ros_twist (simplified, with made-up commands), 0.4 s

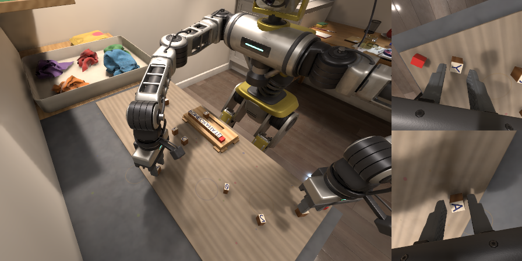R 547 57 43, 0 0 -100, 83 56 0, 32. L 309 403 69, 0 0 -100, 86 -51 0, 32. Base. Camera 640 348 513, -43 -53 -73, -78 62 2

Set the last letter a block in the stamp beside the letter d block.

right_twist: {linear: {x: -0.001, y: -0.001, z: -0.014}, angular: {x: 0.00, y: 0.00, z: 0.00}}
right_gripper: {position: 0.033}
left_twist: {linear: {x: 0.000, y: 0.000, z: 0.000}, angular: {x: 0.00, y: 0.00, z: 0.00}}
left_gripper: {position: 0.032}
cmd_vel: {linear: {x: 0.000, y: 0.000}, angular: {z: 0.000}}
